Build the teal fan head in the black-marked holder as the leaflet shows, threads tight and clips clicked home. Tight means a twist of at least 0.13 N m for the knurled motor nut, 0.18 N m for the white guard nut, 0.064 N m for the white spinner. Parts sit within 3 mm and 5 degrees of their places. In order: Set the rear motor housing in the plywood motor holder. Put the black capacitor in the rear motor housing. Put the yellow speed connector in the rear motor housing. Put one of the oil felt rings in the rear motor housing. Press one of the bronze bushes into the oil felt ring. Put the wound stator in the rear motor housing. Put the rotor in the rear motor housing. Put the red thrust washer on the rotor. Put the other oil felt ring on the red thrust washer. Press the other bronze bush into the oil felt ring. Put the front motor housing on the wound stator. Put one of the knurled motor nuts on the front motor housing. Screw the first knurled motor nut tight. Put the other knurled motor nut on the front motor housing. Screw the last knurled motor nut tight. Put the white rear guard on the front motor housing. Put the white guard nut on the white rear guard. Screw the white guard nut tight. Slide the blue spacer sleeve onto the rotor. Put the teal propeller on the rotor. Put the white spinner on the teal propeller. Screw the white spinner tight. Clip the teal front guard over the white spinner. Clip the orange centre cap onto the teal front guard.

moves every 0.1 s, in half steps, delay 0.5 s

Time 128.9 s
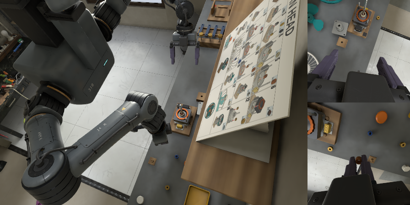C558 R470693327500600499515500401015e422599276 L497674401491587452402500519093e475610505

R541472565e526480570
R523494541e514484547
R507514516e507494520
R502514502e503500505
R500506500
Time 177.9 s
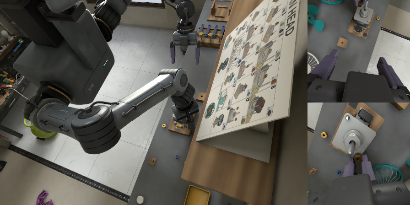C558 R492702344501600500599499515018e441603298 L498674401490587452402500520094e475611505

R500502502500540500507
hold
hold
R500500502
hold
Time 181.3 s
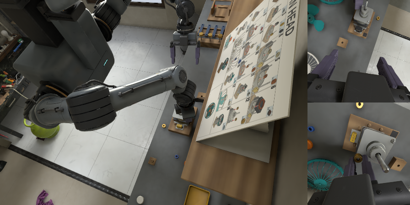C558 R494702347500600500488500599018e441593309 L497674401490587452402500520094e475611505

R495500493500610500500e499522473
R495500493500610500500
R493500495500610500500
R492500497500612500500e498522477
R492500499500612500500
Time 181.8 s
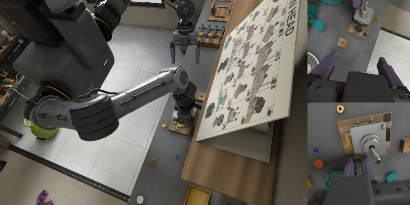C558 R494702345500600500553500585018e441598303 L498674401490587452402500520094e475611505

R492500501500610500500
R491500502500610500500
R491500504500610500500e499504496
R495500505500584500514e498490502
R498500502500540500507
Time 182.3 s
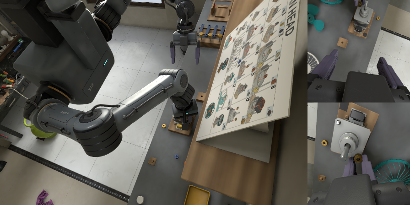C558 R492702344500600500600500493018e441605297 L497674401490587452402500520094e475611505

hold
R500500500
hold
hold
R502500498500474500500
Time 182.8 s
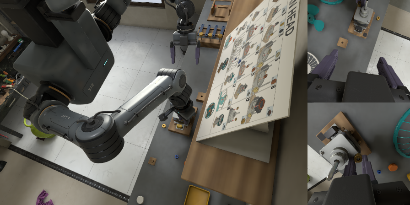C558 R490702345500600499564499423018e441608295 L498674401490587452402500520094e475611505

R505500497500428500500
R507500495500398500500e497474514
R509498496500392500500
R511498498500390500500
R510500502500388500500e500472524
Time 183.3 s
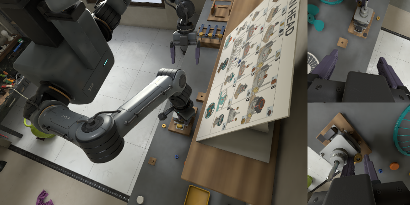C558 R490702345500600499570499428025e441607295 L498674401490587452402500520094e475611505

R508500503500390500500e499470526
R508500503500390500500e499472526
R507500505500388500500e499474528
R507500507500388500500e497474528
R504500509500390500500e498484520
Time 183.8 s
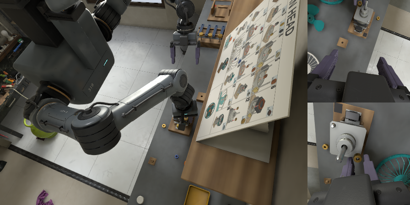C558 R493702344500600500597500523025e441600300 L498674401490587452402500520094e475611505

R502500511500390500500e499490514
R501500506500416500485e500490512
R499500504502460500500
hold
hold
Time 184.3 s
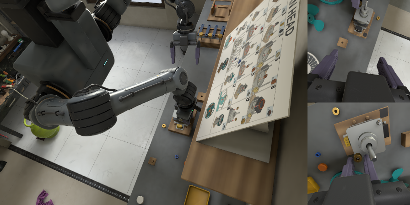C558 R494702346500600500526500596025e441594308 L498674401490587452402500520094e475611505

hold
hold
hold
R500500500500500500493
R500500498500526500500
